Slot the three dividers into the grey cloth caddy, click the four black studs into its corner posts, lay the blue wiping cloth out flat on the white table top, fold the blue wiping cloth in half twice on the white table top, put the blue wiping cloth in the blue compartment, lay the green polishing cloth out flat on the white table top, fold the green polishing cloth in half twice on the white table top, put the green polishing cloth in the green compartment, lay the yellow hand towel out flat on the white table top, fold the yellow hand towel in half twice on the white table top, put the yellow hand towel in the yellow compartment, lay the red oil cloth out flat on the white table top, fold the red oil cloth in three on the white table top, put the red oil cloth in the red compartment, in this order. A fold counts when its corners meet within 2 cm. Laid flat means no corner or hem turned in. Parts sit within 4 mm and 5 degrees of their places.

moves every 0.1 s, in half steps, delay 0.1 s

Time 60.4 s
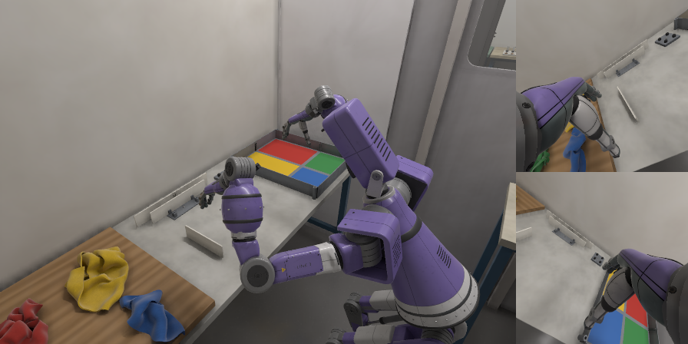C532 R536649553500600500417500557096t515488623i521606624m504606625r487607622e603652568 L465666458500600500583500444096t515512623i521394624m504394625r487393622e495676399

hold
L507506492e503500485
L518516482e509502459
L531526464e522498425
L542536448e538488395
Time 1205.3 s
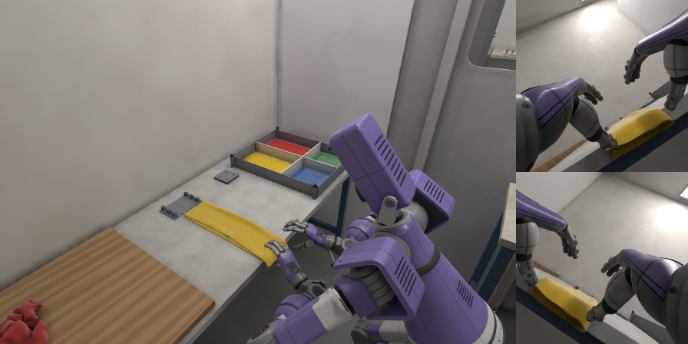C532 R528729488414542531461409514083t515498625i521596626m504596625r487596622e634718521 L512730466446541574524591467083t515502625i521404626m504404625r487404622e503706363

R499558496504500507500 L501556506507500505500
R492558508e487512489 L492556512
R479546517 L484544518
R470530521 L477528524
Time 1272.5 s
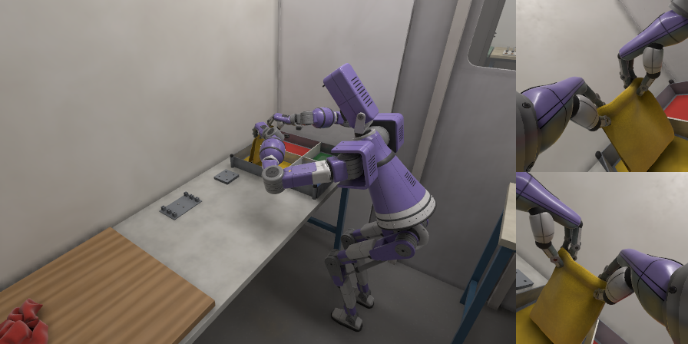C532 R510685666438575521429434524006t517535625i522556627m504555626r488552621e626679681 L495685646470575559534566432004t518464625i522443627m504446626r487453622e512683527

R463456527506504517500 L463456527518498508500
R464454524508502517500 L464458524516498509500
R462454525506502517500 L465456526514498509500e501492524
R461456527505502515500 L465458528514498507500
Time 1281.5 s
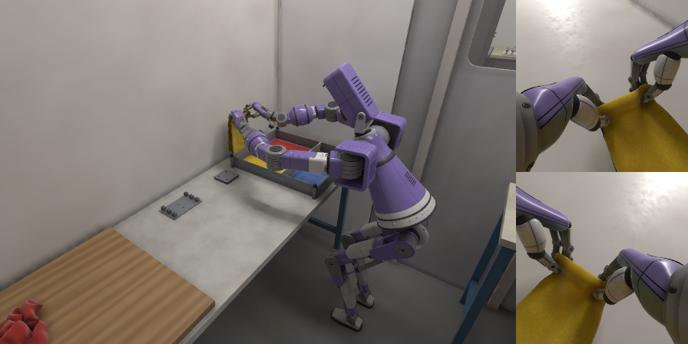C532 R476672690416541535462409516006t517535624i523557627m504555626r488552621e599663669 L461672671455541579520591464004t517463625i521442627m504446627r487453622e516673556

hold
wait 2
R507502496 L507502494
R515504493 L514504489
R523504485 L521504483
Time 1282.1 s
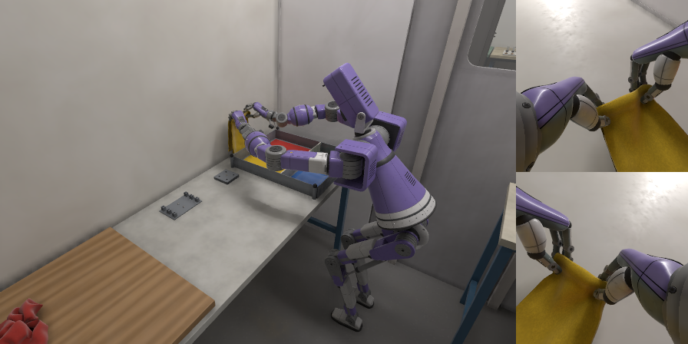C532 R477673690416541535462409516006t517535624i523557627m504555626r488552621e600663669 L462673671455541579520591464004t517463625i521442627m504446627r487453622e515673555

R529506481 L531504481e489486468
R528508479 L532504478
R530508479e526492515 L532504477
R530508479500498500500 L532506477
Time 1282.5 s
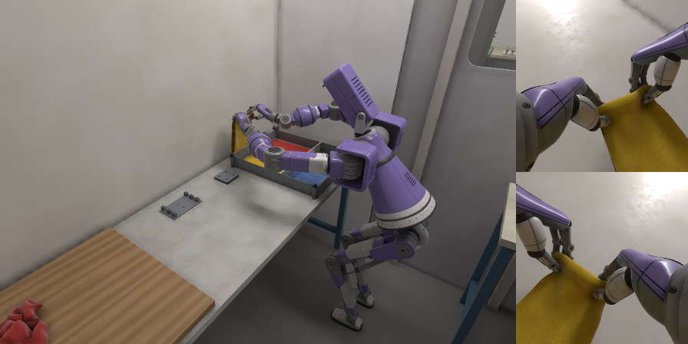C532 R482674686416541535462409516006t517535624i523557627m504555626r488552621e605663673 L468674667454541579520591465004t517463625i521442627m504446627r487453622e513671548

R530508479 L532508477
R530512479 L530510477
R528512479e519498510 L530510477e496496472
R528514479 L530512477
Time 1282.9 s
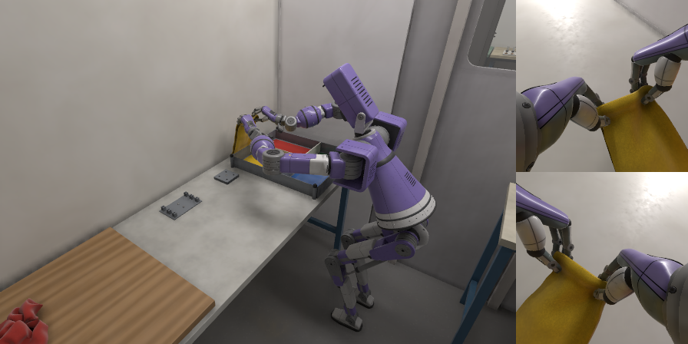C532 R489676682416541534462409515006t517535624i523557627m504555626r488552621e611662676 L474675662455541579520591464004t517463625i521442627m504446627r487453622e512670541

R528514479 L530514477
R527516482 L528518479
R527516482 L529518481
R528518479e514502507 L527518482e500504482
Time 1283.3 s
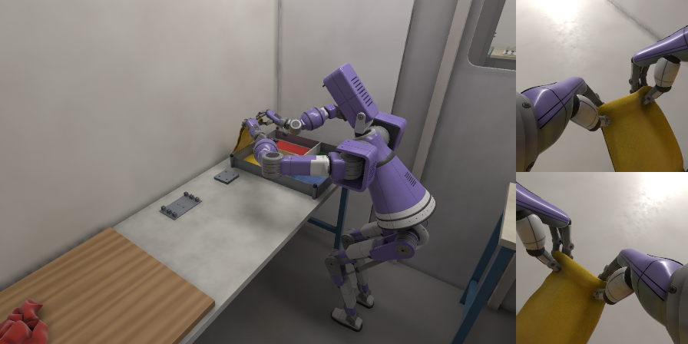C532 R495679677416541534462409515006t517535624i523557627m504555626r488552621e615663678 L481679657455541579520591465004t517463625i521442627m504446627r487453622e511671536

R528520479 L528520479
R526516480 L528518479
R526516480 L528520479
R528516479 L528516477
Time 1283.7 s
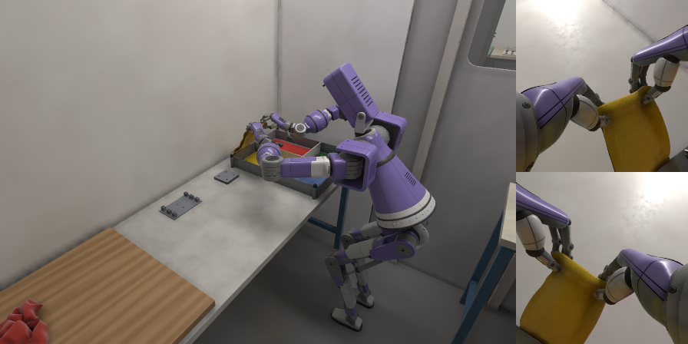C532 R501683673416541534462409515006t517535624i523557627m504555626r488552621e618664679 L487683652455541579520591464004t517463625i521442627m504446627r487453622e511672532

R528518479e511504504 L528516477e500502482
R524516480 L526516480
R523514485 L523516483
R521518485 L521520483
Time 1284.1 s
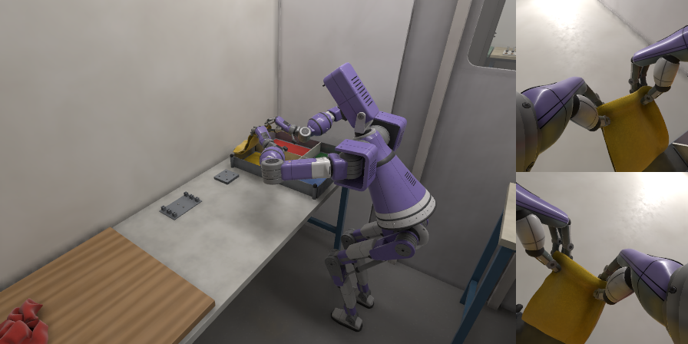C532 R507686668415541534462409515006t517535624i523557627m504555626r488552621e621666680 L493686648455541579520591465004t517463625i521442627m504446627r487453622e511674528

R521516485 L519516485
R521516485 L519516485
R521514485 L521514485
R523516485e507504503 L521516485e500504492
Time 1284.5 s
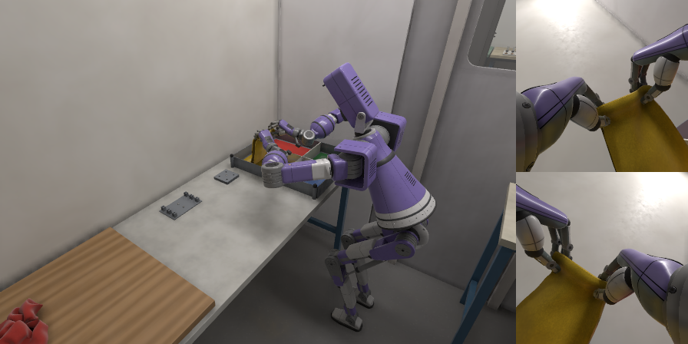C532 R512690665416541534462409515006t517535624i523557627m504555626r488552621e623668681 L498690644455541579520591465004t517463625i521442627m504446627r487453622e511676525

R525518484 L521516485
R523514485 L521516485
R521514483 L521518483
R519516483 L519516483
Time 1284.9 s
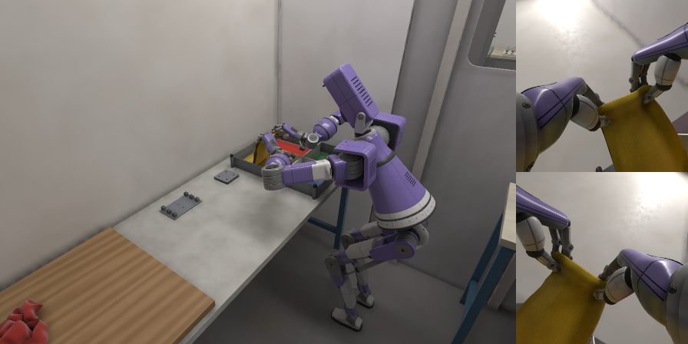C532 R517693661416541534462409515006t517535624i523557627m504555626r488552621e625670682 L502694641455541579520591464004t517463625i521442627m504446627r487453622e512678523

R519516485 L520512487
R516512488 L516510490
R510508492e500500500 L512506491
R505504495 L505504495
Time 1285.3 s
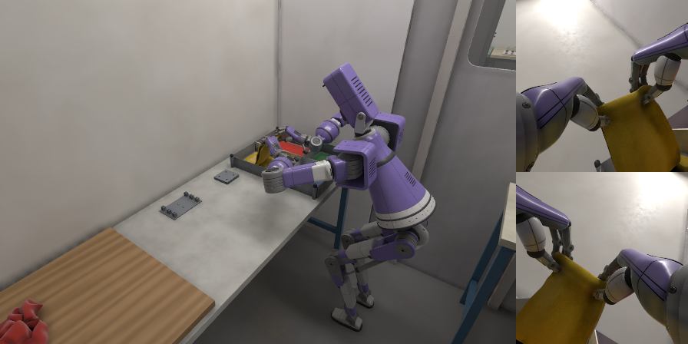C532 R521697658416541534462409515006t517535624i523557627m504555626r488552621e626672682 L506696638455541579520591465004t517463625i521442627m504446627r487453622e512680522

L502502498
hold
hold
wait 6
R503506497497500495500 L503506497495500497500
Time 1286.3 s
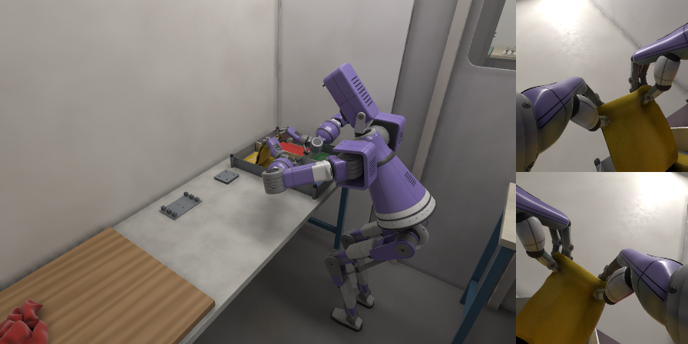C532 R522697657416541534462409515006t517535624i523557627m504555626r488552621e626672682 L507697637455541579520591464004t517463625i521442627m504446627r487453622e512680521

R507514494495498489500 L507514492490502494500
R511522493494496483500 L508522490484504491500e498482490
R512528491491496479500 L510528490479504490500
R513530493491496477500e509484502 L512528489477504489500
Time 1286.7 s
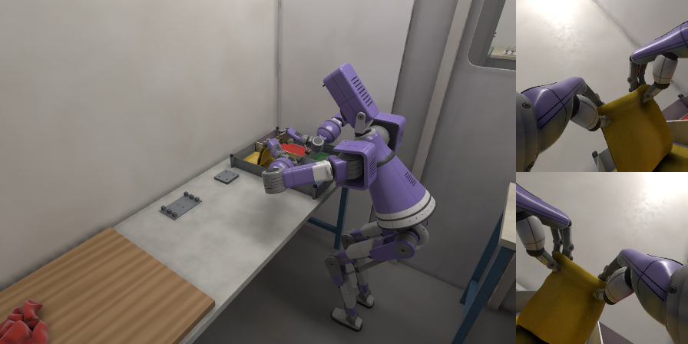C532 R523700656419549532455413518006t517535624i523557627m504555626r488552621e627671682 L508700636458548577523587458004t517463625i521442627m504446627r487453622e512679520

R513530495490496475500 L512526489477504487500
R515534493490496474500 L514528491477504487500
R517534492492496473500 L514532491475504487500
R515532493492496473500m501493497 L512532491475504487500
